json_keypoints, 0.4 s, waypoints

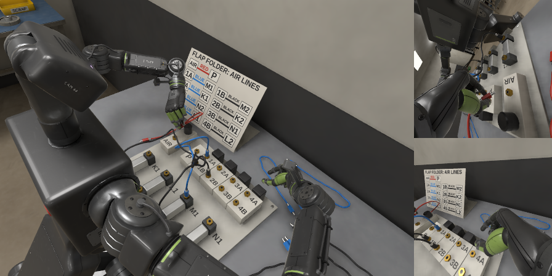R 478 -247 159, -16 66 -73, 97 24 0, 14, tips 15 27 124, 15 67 125, 6 44 74, -10 40 66, -22 39 60. L 423 148 120, 8 -50 -86, 86 47 -19, 2, tips 18 -34 124, 17 -57 125, 7 -45 63, -10 -43 56, -22 -42 51. Base. Camera -21 -477 826, 48 51 -71, 76 -64 6
{"right": {"points": [497.4, -326.3, 246.7, 461.4, -250.7, 159.1, 494.0, -242.7, 159.1], "thumb": [15.1, 26.7, 124.3], "index": [15.3, 67.0, 125.3], "middle": [6.4, 43.6, 74.2], "ring": [-10.0, 40.3, 66.2], "little": [-21.6, 39.2, 59.7]}, "left": {"points": [413.2, 207.6, 223.3, 432.4, 152.9, 117.7, 413.5, 142.7, 121.8], "thumb": [17.8, -34.3, 124.3], "index": [16.6, -57.4, 125.3], "middle": [6.7, -44.8, 62.9], "ring": [-10.1, -43.2, 55.7], "little": [-21.8, -41.5, 50.6]}, "base": [0.0, 0.0, 0.000]}

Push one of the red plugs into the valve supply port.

{"right": {"points": [497.5, -326.4, 246.3, 461.4, -250.8, 158.7, 494.2, -242.7, 158.7], "thumb": [15.3, 26.4, 124.3], "index": [15.5, 66.3, 125.0], "middle": [6.4, 43.6, 74.3], "ring": [-10.0, 40.4, 66.3], "little": [-21.5, 39.2, 59.7]}, "left": {"points": [430.1, 181.5, 198.4, 438.6, 99.3, 110.8, 418.7, 97.9, 112.4], "thumb": [17.7, -49.5, 119.2], "index": [18.7, -43.0, 119.6], "middle": [6.7, -44.8, 62.8], "ring": [-10.2, -43.5, 55.5], "little": [-21.3, -41.5, 50.5]}, "base": [-0.1, 0.0, 0.000]}
